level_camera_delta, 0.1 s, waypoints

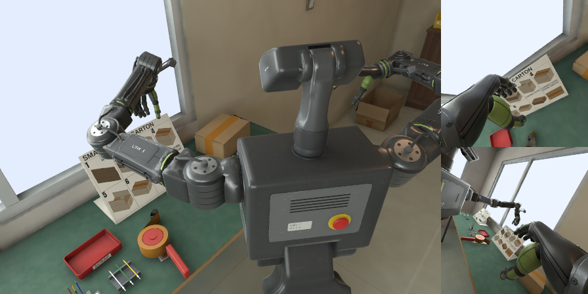R 398 506 981, -62 75 -25, -77 -63 3, 89, tips 15 -5 124, 21 99 126, 4 99 125, -13 99 122, -27 98 106. L -289 561 1015, 13 99 -11, 74 -17 -65, 57, tips 15 -11 124, 21 -83 125, 4 -83 125, -13 -83 121, -27 -85 109. Base. Camera 942, -4 58 81, 100 6 0

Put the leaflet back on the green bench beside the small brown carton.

R501500500501501500501t500500501m500500500r501500500l500500500 L448524522503497503499t500500500i500500500m500502500r500500500l500499500 B500500500
